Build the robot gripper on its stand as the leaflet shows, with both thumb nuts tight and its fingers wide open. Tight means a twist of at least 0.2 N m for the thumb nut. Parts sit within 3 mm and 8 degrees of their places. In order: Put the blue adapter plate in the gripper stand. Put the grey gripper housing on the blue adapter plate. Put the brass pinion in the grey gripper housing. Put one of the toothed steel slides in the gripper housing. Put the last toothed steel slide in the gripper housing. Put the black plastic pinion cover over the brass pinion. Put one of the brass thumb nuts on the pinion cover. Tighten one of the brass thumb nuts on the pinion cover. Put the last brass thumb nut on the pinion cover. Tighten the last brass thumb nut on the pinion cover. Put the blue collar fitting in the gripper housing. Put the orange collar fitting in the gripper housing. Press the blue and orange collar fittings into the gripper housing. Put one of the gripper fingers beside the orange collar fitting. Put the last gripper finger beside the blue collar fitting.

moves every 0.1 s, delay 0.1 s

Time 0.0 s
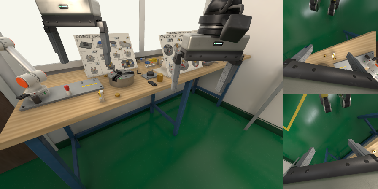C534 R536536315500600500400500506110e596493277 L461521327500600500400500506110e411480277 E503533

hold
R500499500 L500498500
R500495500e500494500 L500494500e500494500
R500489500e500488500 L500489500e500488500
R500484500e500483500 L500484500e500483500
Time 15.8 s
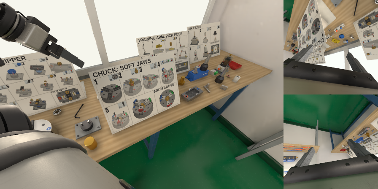C546 R618544238528582549413500549110e591533148 L438544337527582550413500549110e381550281 E529546

R500500500500500500500 L500500500 B529502563
B525502555
R500499499 B520501544
B514500531
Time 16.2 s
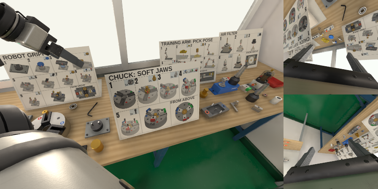C546 R618544238527583549412500548110e592533148 L438544337527582550413500549110e381550281 E529546

R500500498 L501500499 B508500517
L501500500
R499499498
hold
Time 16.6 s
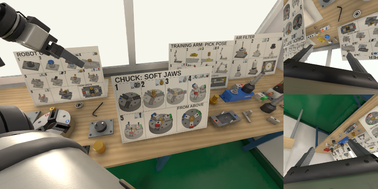C546 R618544238527583549412500548110e591533148 L439544337527582550413500549110e381550281 E529546

R500500500
hold
hold
hold
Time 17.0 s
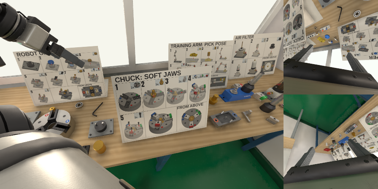C546 R618544238527582550412500548110e591533148 L439544337527582550413500549110e381549281 E529546

L511515516498502501468
L522530532497503502500
L526536537496503503500
L526535536496504502500
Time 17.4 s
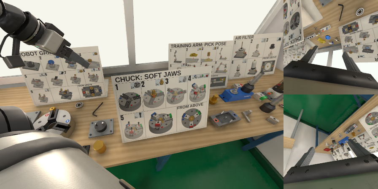C546 R618544238527582550412500548110e591533148 L444550344527584547414500551078e381546284 E529546

L525535536497504502500
L525536536497503502500
L525536536497503502500
L525537535497504502500
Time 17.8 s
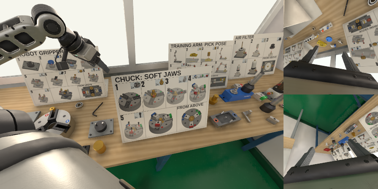C546 R618544238527582550412500548110e591533148 L455566360526588540417500555078e384534296 E529546

L523540534497504502500
L522542532497503502500e530481536
L521543530498503502500e531485534
L519542530498503502500e533497532
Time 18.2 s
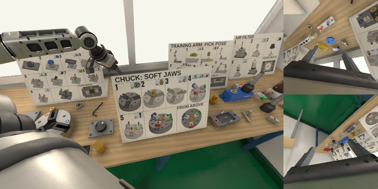C546 R618544238527582550412500548110e591533148 L466584375525591533420501560078e396525312 E529546

L519546529497503502500
L520546529498503502500
L521544529498503502500
L519541526498502502500
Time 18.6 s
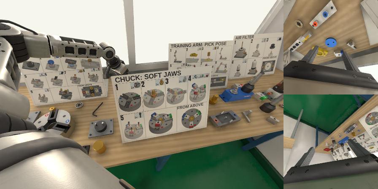C546 R618544238527582550412500548110e591533148 L474604388524593528423500563078e412526326 E529546

L512526516
hold
L500500501501501500500
hold
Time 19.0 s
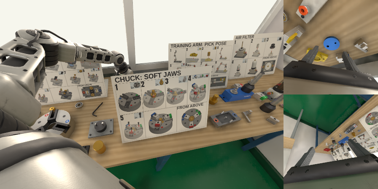C546 R618544238527583550412500548110e591533148 L480615395522594526424500565078e424532332 E529546

hold
L501507501
L501514501500501500500
L501518500
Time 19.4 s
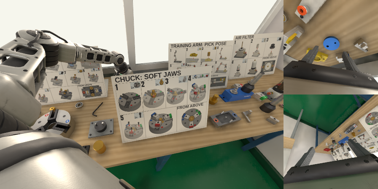C546 R618544238527582550412500548110e591533148 L480616395522594526424500565078e425533333 E529546

L500518500
L500511500
hold
L500500500
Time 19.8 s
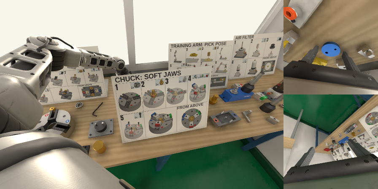C546 R618544238527582550412500548110e591533148 L480623395523594526425500566078e427537333 E529546

hold
L500500500500500500460
L500500500500500500460
L500500500500500500460
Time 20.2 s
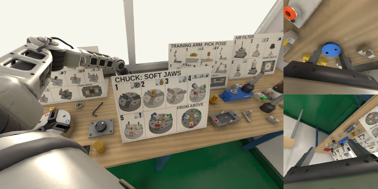C546 R618544238527582550412500548110e591533148 L480623396523594526425500566057e427537333 E529546

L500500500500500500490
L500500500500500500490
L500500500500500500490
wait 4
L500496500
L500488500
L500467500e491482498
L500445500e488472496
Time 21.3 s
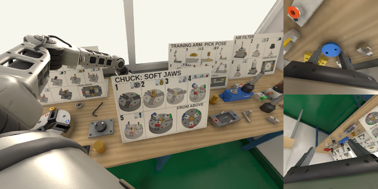C546 R618544238527583550412500548110e591533148 L480619395523594526425500566057e426535333 E529546

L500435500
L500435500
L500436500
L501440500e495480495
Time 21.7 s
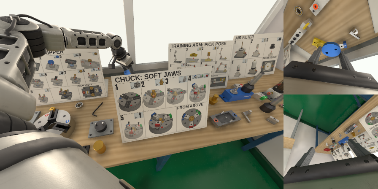C546 R618544238527582550412500548110e591533148 L480591396523594526425500566057e420524330 E529546

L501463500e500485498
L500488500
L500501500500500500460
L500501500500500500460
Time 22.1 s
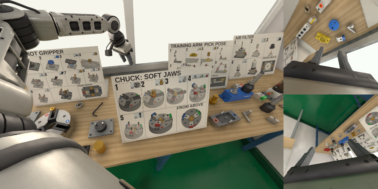C546 R618544238527583550412500548110e591533148 L480578395523594526425500566047e418518329 E529546

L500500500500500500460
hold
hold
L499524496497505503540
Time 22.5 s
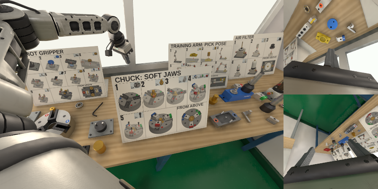C546 R618544238527582550412500548110e591533148 L480578395523594526425500566000e418518329 E529546

L499548493494509507540
L499557493493511508540
L499556493493511508538e522517510
L498555492493511508500
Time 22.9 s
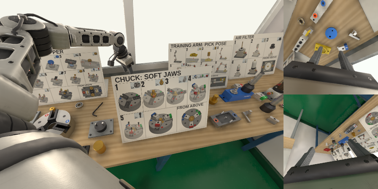C546 R618544238527583550412500548110e591533148 L479598393516598515435499576068e423524332 E529546

L498550493493510508500
L499531495496506505500
L500510498
hold
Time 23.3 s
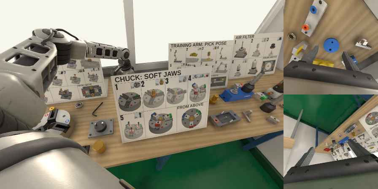C546 R618544238527583549412500548110e591533148 L479615390508599506444500583078e433532335 E529546

hold
L500507501
L500515501
L501519501
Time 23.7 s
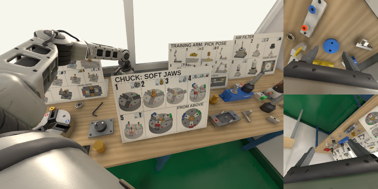C546 R618544238527582550412500548110e591533148 L479618390508599506444500583078e433533335 E529546

L500518501
L500511500
hold
L500500500
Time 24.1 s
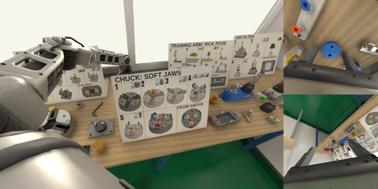C546 R618544238527582550412500548110e591533148 L479624390508599506444500583078e435537335 E529546

hold
L500500500500500500460
L500500500500500500460
L500500500500500500460
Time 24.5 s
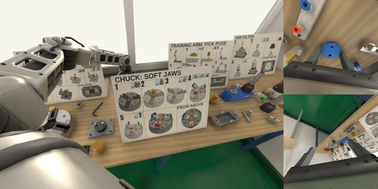C546 R618544238527582550412500548110e591533148 L479624390508599506444500583057e435537335 E529546

L500500500500500500490
L500500500500500500490
L500500500500500500490
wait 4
L500496500
L500489500
L500470500e492481499
L500451500e487473498
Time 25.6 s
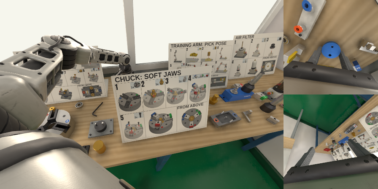C546 R618544238527583550412500548110e591533148 L479622390508599506444500583056e435536335 E529546

L500443500e488471496
L500443500
L500443500
L500447500
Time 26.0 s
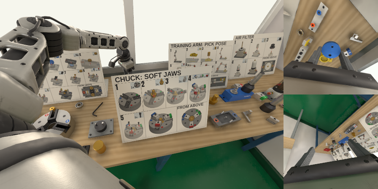C546 R618544238527583549412500548110e591533148 L479598390509599506444499583056e429524334 E529546

L500468500
hold
hold
L500501500
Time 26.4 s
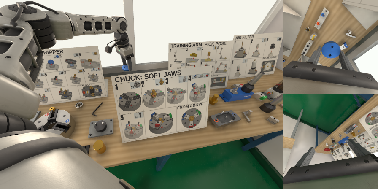C546 R618544238527582550412500548110e591533148 L479583391508599506444500583056e428519333 E529546

B500500501
B497500509
B493500523
L498499499 B488500538
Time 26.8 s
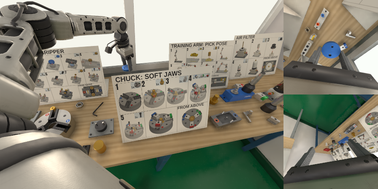C546 R618544238527583550412500548110e591533148 L479584390508599506444500583056e428519333 E529546

R499499500 B483499552
L498500500 B480499562
R500500500 B479499567
B479499567
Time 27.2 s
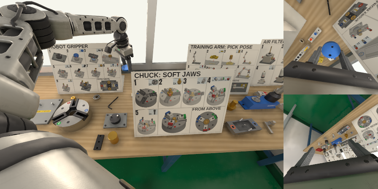C546 R618544238527583550412500548110e592533148 L478584390508599506444500583056e427519333 E529546

B480498564
B482499557
L501499499 B486499546
B490499532
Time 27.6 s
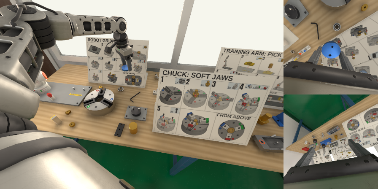C546 R618544238527583549412500548110e592533149 L479584391509599506444500583056e427519333 E529546

L502500501 B495500516
R501501499 L503500500
R500500499
hold
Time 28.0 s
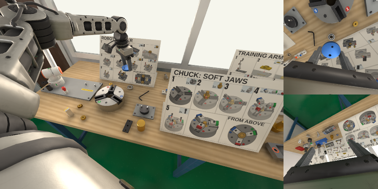C546 R618544238527583549412500548110e592533148 L479584390509599506444500583056e428519333 E529546

hold
R500500500
hold
hold
L502501497500502500500
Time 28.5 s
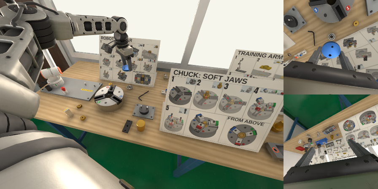C546 R618544238527582550412500548110e591533148 L479584390508599506444500583056e428519333 E529546

L510509479500510500500
L519518461500519500500
L523521453500522500500
L524521452500523500500e496504499
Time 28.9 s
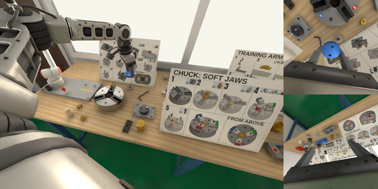C546 R618544238527582550412500548110e591533148 L485589379509599505461499592056e425520332 E529546

L524521453499523500500e502502501
L524522452499523500500e507502503
L524522452500523500500
L523522453500523500500
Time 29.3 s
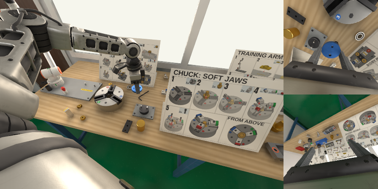C546 R618544238527583550412500548110e591533148 L495599357510600501496499600056e425522332 E529546

L520524460499520500500
L516524468499515500500
L509515482500508499500
hold
